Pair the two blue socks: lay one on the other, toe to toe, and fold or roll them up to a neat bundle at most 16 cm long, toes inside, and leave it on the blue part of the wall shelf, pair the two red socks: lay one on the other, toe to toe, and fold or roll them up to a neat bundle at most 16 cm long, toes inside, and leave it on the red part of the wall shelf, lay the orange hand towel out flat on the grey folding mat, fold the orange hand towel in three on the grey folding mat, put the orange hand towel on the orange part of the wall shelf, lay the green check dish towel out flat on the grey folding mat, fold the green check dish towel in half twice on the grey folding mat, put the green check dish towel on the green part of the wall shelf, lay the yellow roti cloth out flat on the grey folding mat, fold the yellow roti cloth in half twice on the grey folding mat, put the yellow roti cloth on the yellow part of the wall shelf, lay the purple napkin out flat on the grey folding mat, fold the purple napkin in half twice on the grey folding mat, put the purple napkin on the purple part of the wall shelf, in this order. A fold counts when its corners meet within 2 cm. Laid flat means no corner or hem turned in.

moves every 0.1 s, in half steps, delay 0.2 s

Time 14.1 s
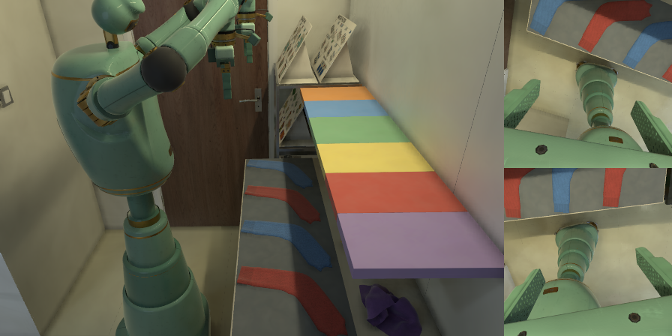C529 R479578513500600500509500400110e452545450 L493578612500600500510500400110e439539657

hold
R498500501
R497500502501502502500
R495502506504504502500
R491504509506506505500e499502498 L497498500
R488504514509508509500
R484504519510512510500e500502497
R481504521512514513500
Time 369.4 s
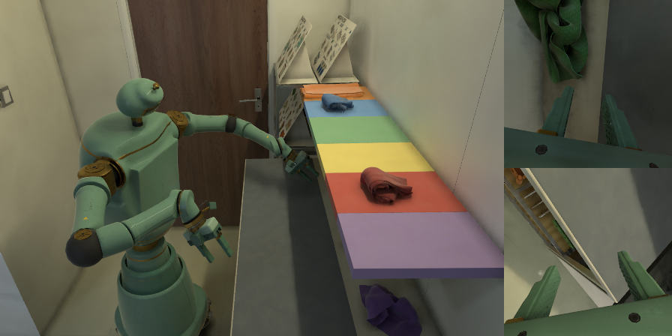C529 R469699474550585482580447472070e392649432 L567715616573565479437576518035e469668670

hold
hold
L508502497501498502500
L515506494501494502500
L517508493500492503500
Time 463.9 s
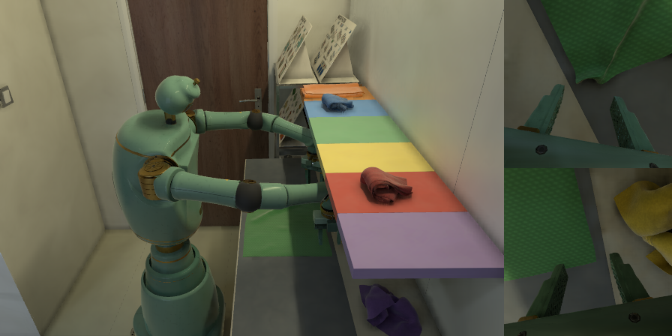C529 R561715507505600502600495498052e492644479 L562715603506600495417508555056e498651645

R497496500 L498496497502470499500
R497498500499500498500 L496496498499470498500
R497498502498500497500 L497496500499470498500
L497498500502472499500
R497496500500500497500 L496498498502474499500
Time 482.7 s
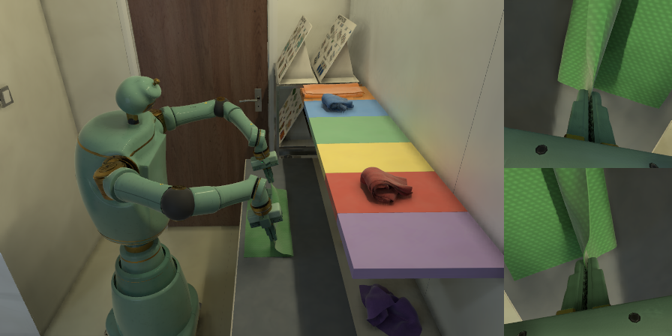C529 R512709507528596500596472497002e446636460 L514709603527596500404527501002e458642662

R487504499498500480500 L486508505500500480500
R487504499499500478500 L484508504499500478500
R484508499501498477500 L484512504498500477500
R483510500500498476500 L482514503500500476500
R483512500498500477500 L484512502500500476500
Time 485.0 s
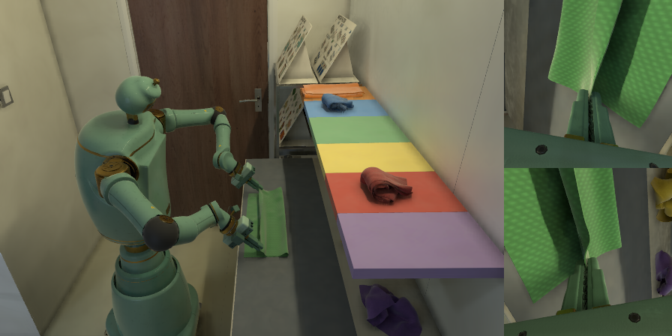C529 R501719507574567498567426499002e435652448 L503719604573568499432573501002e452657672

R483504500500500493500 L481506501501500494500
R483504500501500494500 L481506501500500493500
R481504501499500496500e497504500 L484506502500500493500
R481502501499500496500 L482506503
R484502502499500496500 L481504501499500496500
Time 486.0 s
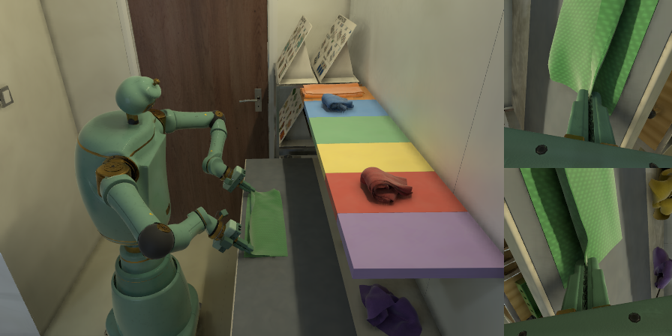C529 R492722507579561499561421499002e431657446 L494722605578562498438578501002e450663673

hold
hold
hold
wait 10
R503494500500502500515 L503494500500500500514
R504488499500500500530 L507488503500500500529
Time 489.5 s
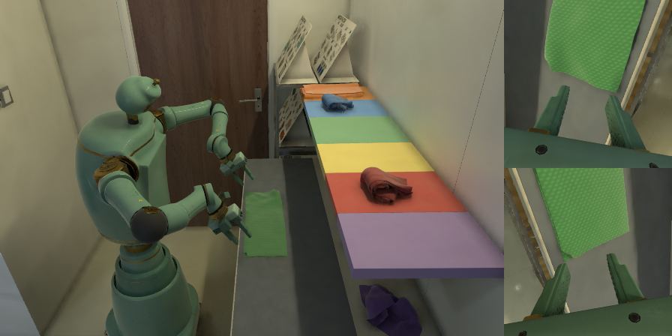C529 R486708507554584499584446499045e430641444 L489708605553585499415553501044e450646675

hold
hold
R505502504501508504496 L506502501502500506500
R509504506504514509500 L514504499501500512493
R511506509507518513495 L523502501499500513500
R510506507507518513500 L524500502499500513500
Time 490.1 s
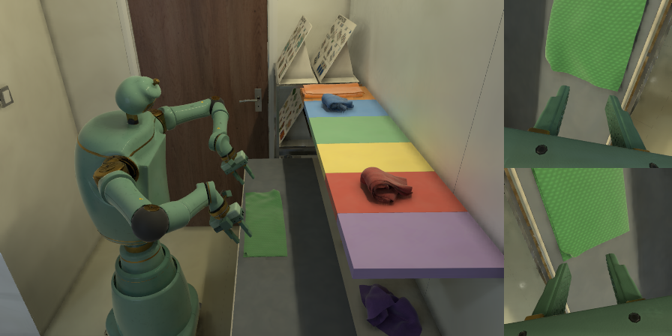C529 R487708508551586497586449495041e432640446 L490708605550587499413550502044e451645675

R510506507505520514495 L526498501501500514496
R510506507505520514500 L527500500501500514500
R510508507506522515494 L527502500499500516495
R507510507506522515500 L526504501500500517500
R506512508508522514494 L527502500500500517495
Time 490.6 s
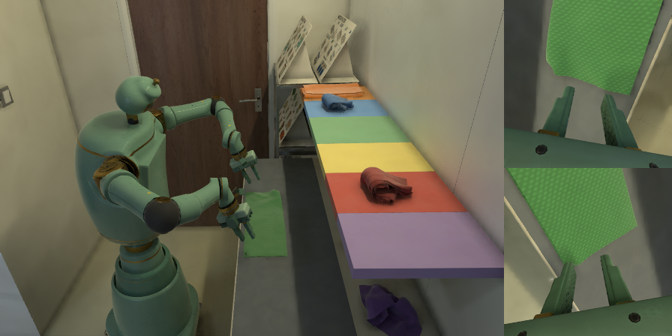C529 R491711510537593494589463473025e439638452 L498709605536593499407536501028e453644672

R506514505509524516500 L530502501500500517500
R506514505507524517494 L531502502500500517494
R505512506506524515500 L531502502500500517500
R503512505506522515497 L533502505502500516495
R504512502506522515500 L535502507501500514500
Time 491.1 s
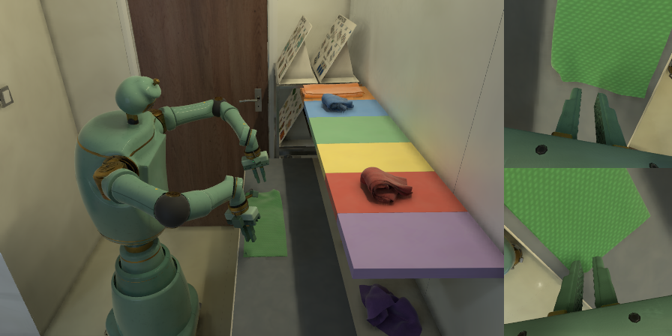C529 R492714512523597494586477453013e444639457 L506710606521598499402521501017e457644666

R504512502508522514500 L533500508499500513496
R502512503508520514497 L529498509499500513500
R500512503505518514497 L526500509501500512500
R498514501504518512497 L525502507501500512497
R497516500504516509500 L522502504500500510500
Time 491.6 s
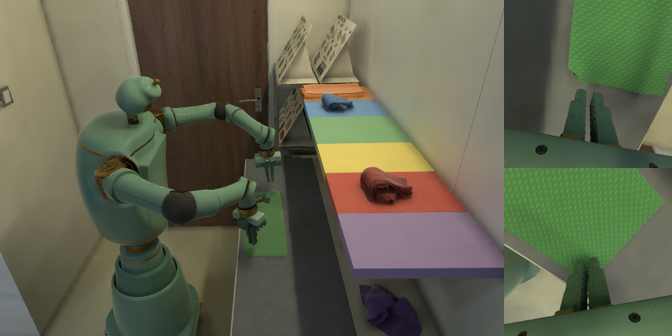C529 R493718513507600497576493436004e447640461 L515710608506600499400506502007e460646658

R497518500505510506500 L520504500500500507500
R496520498502504503500 L516506501
R494520499 L513506501
R496512501
hold
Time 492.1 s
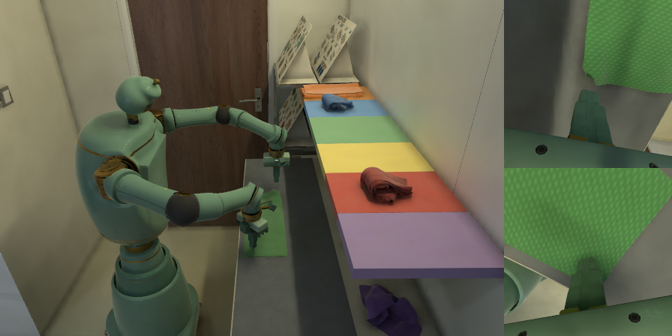C529 R493724512500600499569500428000e448643462 L521712608499600499400499502000e463648651

R499498498
L500500500
hold
hold
R496498498
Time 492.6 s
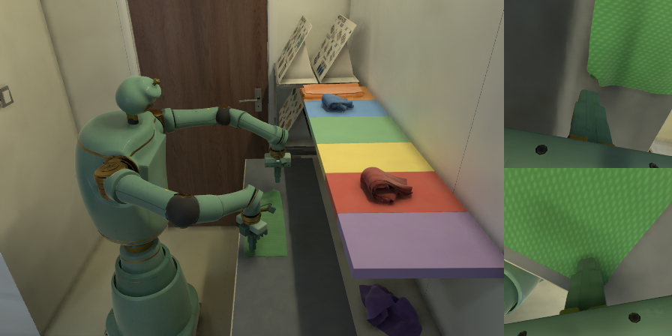C529 R493724512500600499570499428000e448644462 L521712608500600500400500502000e463648651

R491500494
R490500490
R490500490
R489500488
R486500488
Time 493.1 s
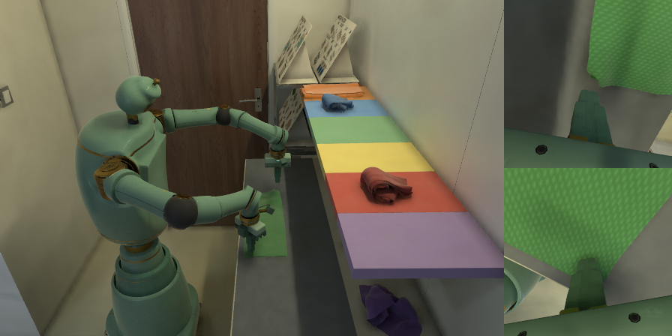C529 R491724511500600499570499428000e447644460 L521712608500600500400500502000e463648651

R486500488
R489502488e493494493
R490502490
R491500491
R493502493
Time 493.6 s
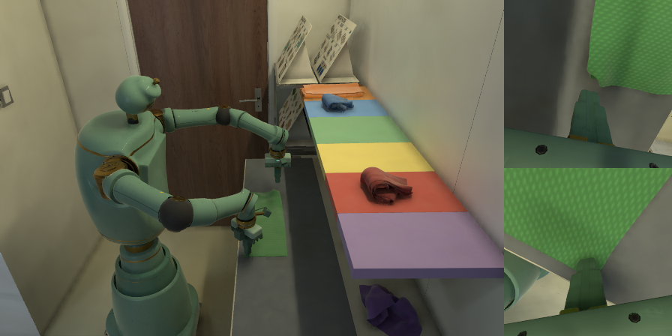C529 R488725507500600499570499428000e444643457 L521712608500600500400500502000e463648650

hold
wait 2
R500500500
R500504500
R498506501
R498506501
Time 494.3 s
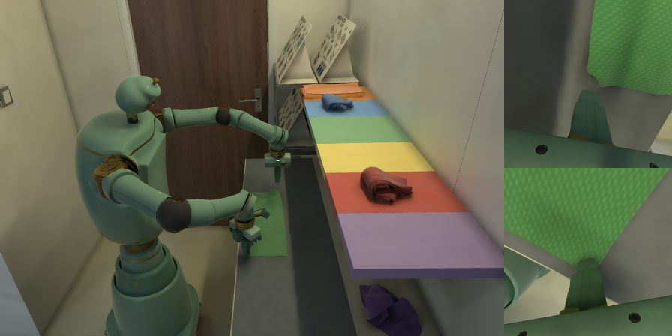C529 R487725506500600499570499428000e444643456 L521712608500600500400500502000e463648650

R500508500
hold
hold
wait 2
R497506500
hold
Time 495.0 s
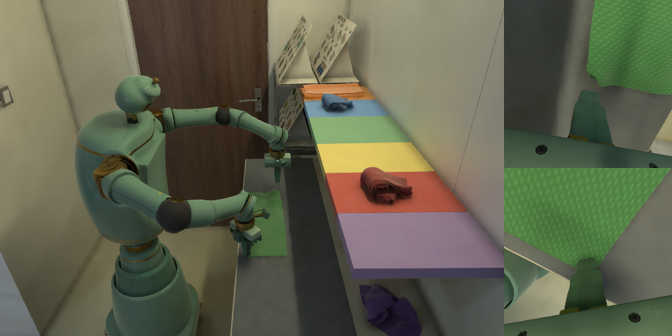C529 R487726506500600499570499428000e444643456 L521712608500600500400500502000e463648650

R496508498
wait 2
R496498498500502503500
R496488498
R500480500501504502500
R502476503500506500508
R503476508500508500500
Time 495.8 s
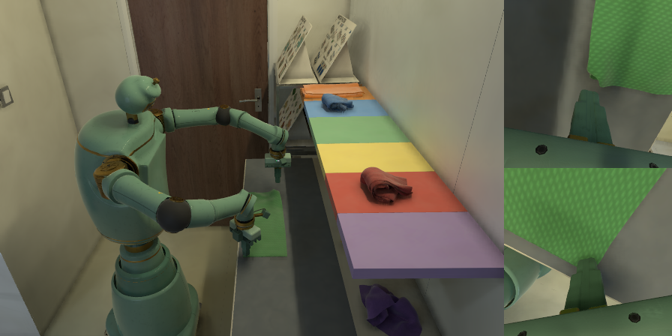C529 R487724506499600500568500427000e443642456 L521712608500600500400500502000e463648650

R502476513500508500507
R504476519500508500500
R505480521500506500500
R504488512
hold
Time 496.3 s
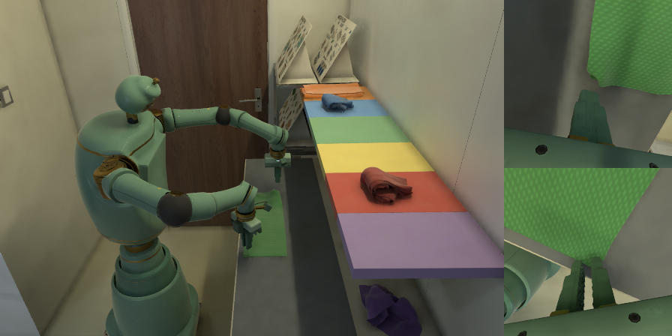C529 R488717510499600500563500422010e445639458 L521712608500600500400500502000e463648650

hold
R499498498 L489500498500500497500
L479502495
L475504493500500497500
L474508491499500496500
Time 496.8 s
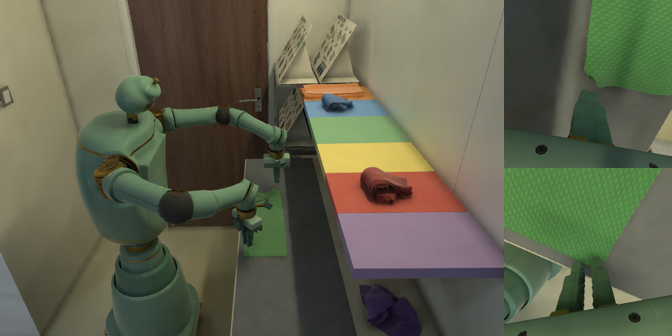C529 R488717510499600500563500422010e445638458 L519713608501600500400501502000e462648652

L474510491499500496500
L473512493499500496507
L473512493499500496500
L474514494499500496500
L477518495
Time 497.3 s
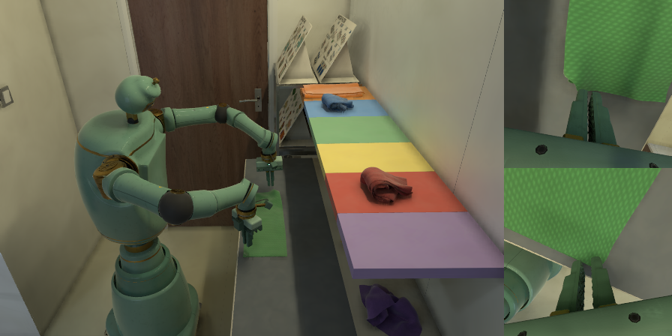C529 R488717510499600500563500422010e445638458 L512716605506600500400506502004e460648658

L478522496
L483524497
L490522500
L493522500
L497520502
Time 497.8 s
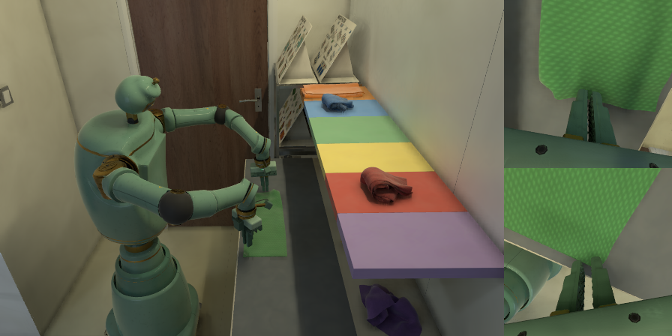C529 R488717510499600500563500422010e445638458 L507722605507600499400507502004e459651660

L498512501
hold
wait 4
L500500500
L500502500
L500504500
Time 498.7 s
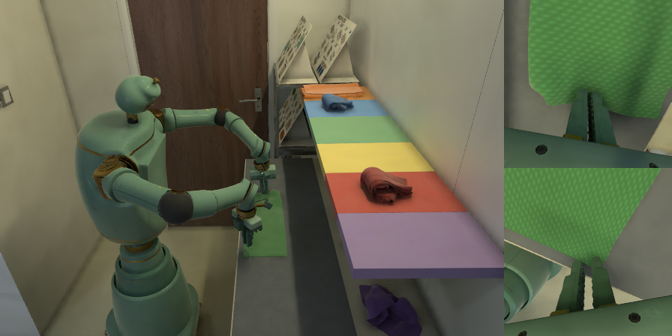C529 R488717510499600500563500422010e445638458 L507725605507600499400507502004e459653660

L498504501
L497504500
L500504500500500500507
L504504499
L507504500500500500507
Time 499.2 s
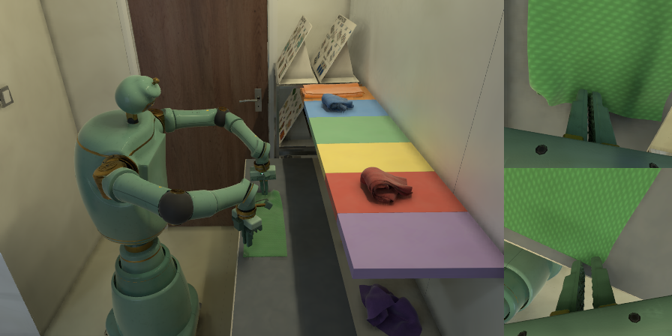C529 R488717510499600500563500422010e445638458 L507726605507600499400507502006e459654660

L507502500
L507504500502500499507
L508502501
L508504501500500500506
L508502501
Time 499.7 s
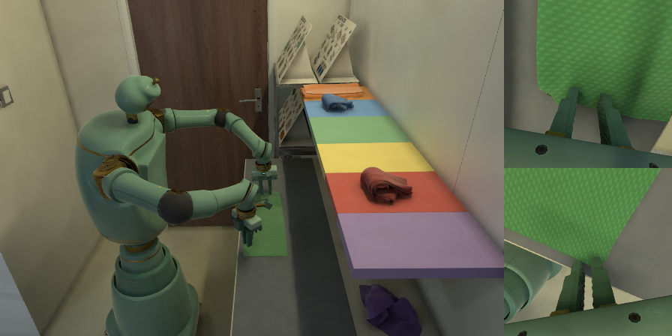C529 R488717510499600500563500422010e445638458 L509726605507600500400507502025e459654658

L506502501500500500507
L507504500
L507504500502500499507
L508502501
L508502501499500498507
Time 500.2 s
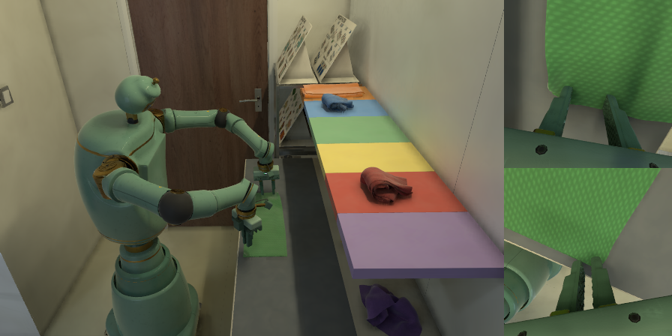C529 R488717510499600500563500422010e445638458 L511725605506600500400506502045e460654657

L507504500
L506504501500498500507
L507504500
L507504500502500499507
L508502501
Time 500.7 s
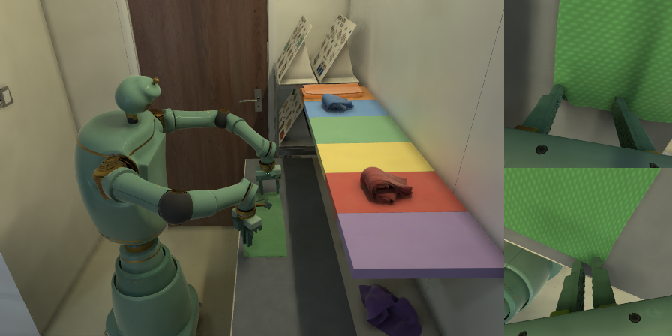C529 R488717510499600500563500422010e445638458 L513725605506600499400506501059e460654655

L506504501
L503504500
hold
hold
R485494510500508500507 L501482502
R471490521500514500512 L503462500499502498500
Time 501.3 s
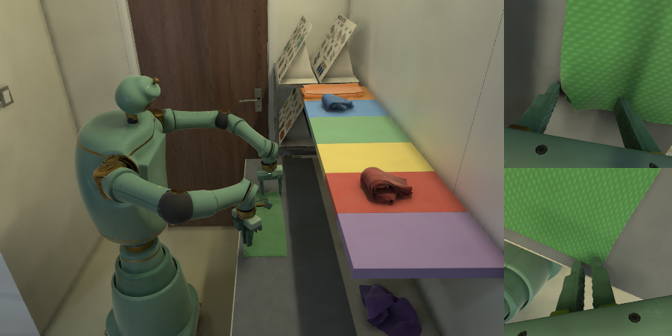C529 R488717510499600500563500422010e445638458 L514725605506600500400506501066e461654654

R468490523500516500500 L500458497499508498500
R471494525500514500504 L497468492500516500500
R475498527500512500500 L497476485501524502500
R479498530502512499505 L495478476502530503494
R481496531500512497500 L494480467501532502500
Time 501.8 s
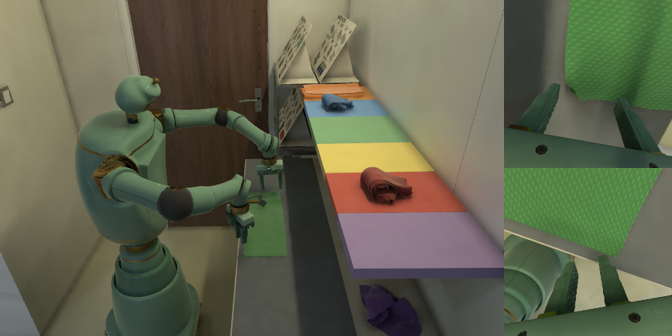C529 R481715517500600500552500414026e445635459 L514717603506600499401506513066e461650655

R479494532499512498504 L492482459501534502500
R481494531500512500500 L492484454501534502500
R482496530502514499505 L491486450500534503495
R481498528500514497500 L492490447501536504500
R483498527500512497500 L490496445502538503500
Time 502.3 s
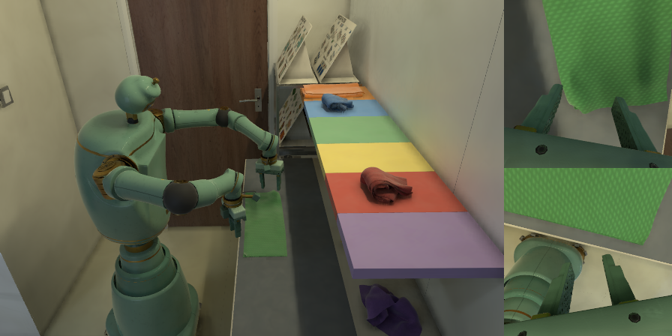C529 R476714526501600500541499409040e448633464 L513712591503600498410503544055e463650647

R483498527502512499500 L488498445501536502500
R483498527503510500500 L485498444500536503500
R484500526503508500500 L483498446500536503500
R485502523503508500504 L483498446501536502500
R486500522503508500500 L482498444501534502500
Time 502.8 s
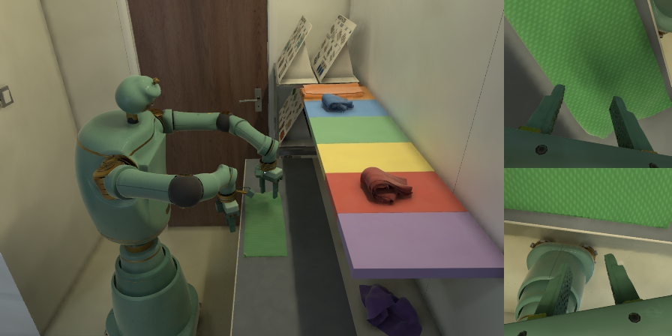C529 R471714533502600501531500405040e451631469 L509711576499600499432500573055e465651634

R491498521503508500500 L481500442501534502495
R491498521501508502500 L478502445500532500500
R490498520501508502500 L477504448498530501500
R491498519502508499500 L478506449500530503500
R493498517502506499504 L478506449501528502500
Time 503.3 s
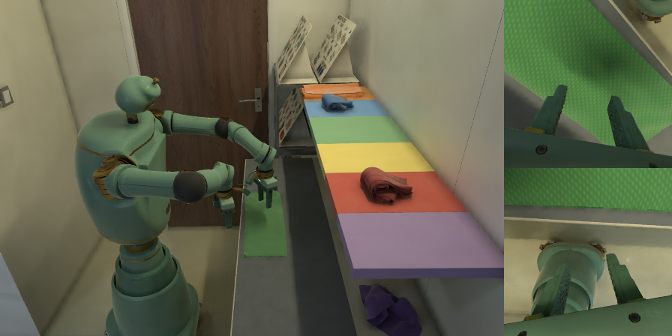C529 R469714539502600502524501403044e453631473 L505712562498600500455499590050e465653621

R493498515503506500500 L479506454501526502500
R494500512 L481504460500524500500
R496500508500502500500 L488502477500514500503
hold
L499498498500500500495
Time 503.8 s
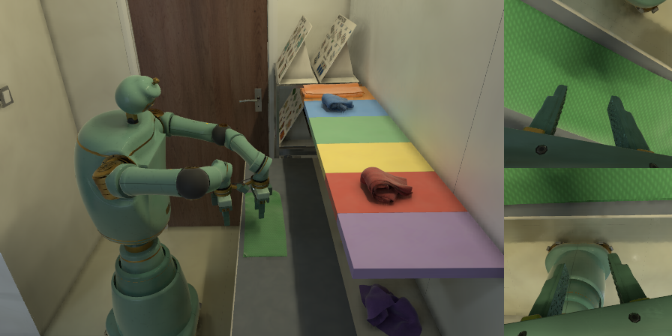C529 R467714543502600503519503402048e455630476 L499713549496600502479497598051e463655610

hold
hold
hold
hold
L498500501
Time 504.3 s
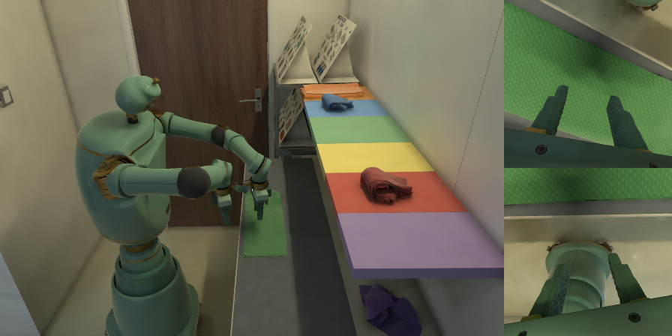C529 R467714543502600503518503402048e455630476 L499713549496600502480497598048e463655610

B503499497
B507497493
L502500499 B510496491
B513495488
B516494485
B518493483
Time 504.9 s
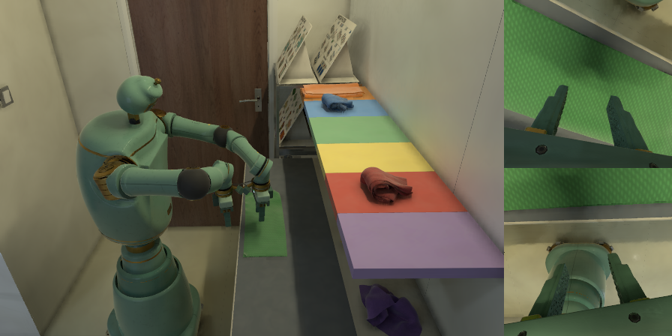C529 R471714538502600503515503401048e456630472 L503713543496600502482497598048e468655605

B520492481
B521492480
B522492479
B522491480
B521491480
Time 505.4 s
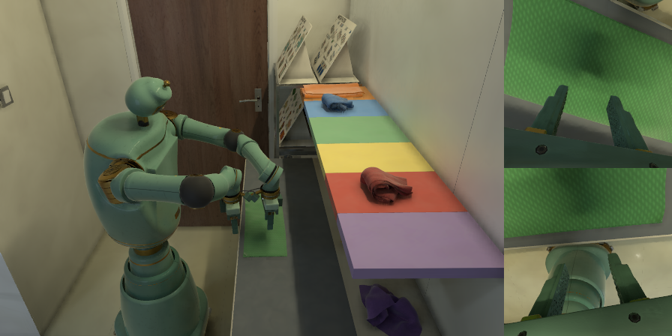C529 R478714527502600503509503400048e460630460 L511713530496600502489497599048e481655593

B520492481
B519493482
B517494484
B515494487
B512495489
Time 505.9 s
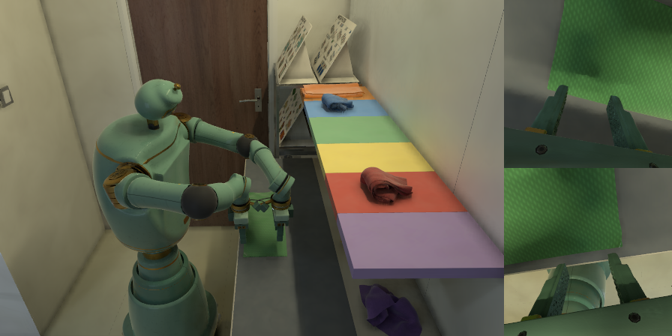C529 R486714513502600503501503400048e462630450 L519714514496600503497497600048e494655580

B508497492
B505498495
hold
hold
hold
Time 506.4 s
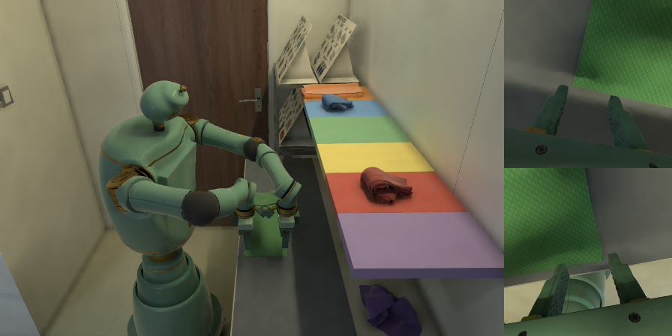C529 R489714509503600503498503400048e463630445 L521713508496600503499497600048e498655575

R498506501 L498506501
R497512502 L496514501502500499500
R497514502501500502500 L493518500
R497516502 L493520500500502497500
R498518501 L496522501500502497500
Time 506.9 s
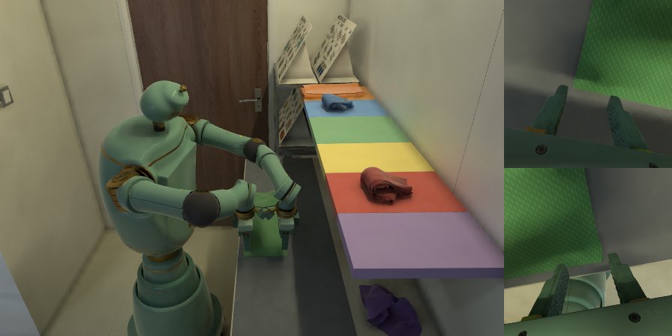C529 R488717509502600503498503400048e464632445 L521717508497600504500496600048e497657575

R498520501501500502505 L498522501502502499505
R498520501 L498522501
R498520501 L498522501502500499497
R498518501500502500497 L501520502
R498514501 L500514500
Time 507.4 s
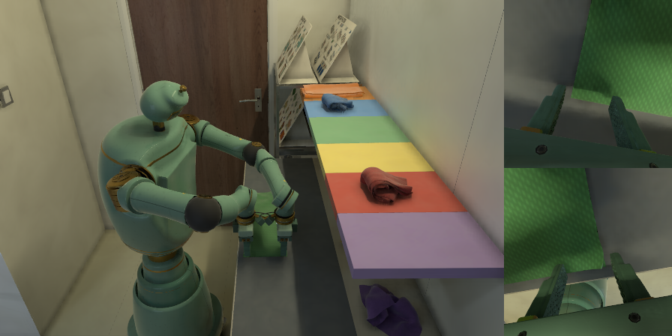C529 R488722509501600504498504400053e465636446 L520723508498600505501495600053e496660574

R498508501 L499508498
hold
R498500501
hold
hold
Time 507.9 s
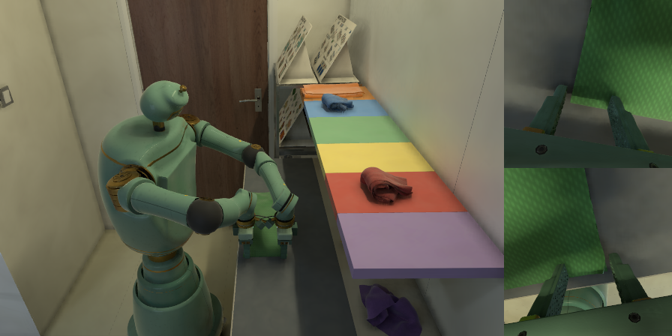C529 R488724509501600504498504400050e465637446 L520725508498600505501495600050e496661574

hold
R500500500 L498500501
R500502500 L498504501
R500504500 L498506501
R498506501 L500506500
R498506501 L500504500
R500504500 L498504501
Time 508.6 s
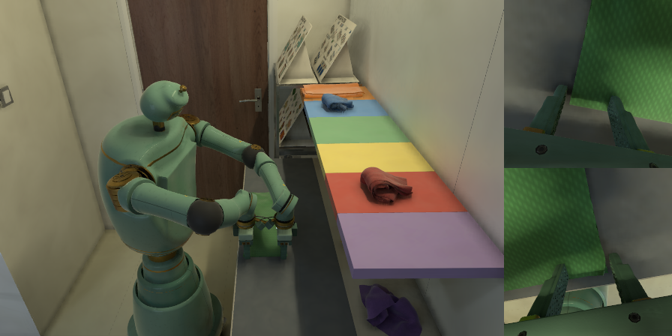C529 R488726509501600504498504400050e465638446 L520726508498600505501495600050e496662574

R500504500 L498506501
R500506500
R501506502500500500494 L498506501500500500494
R500506503 L498506504
R501506504499500498494 L500506507501500502493
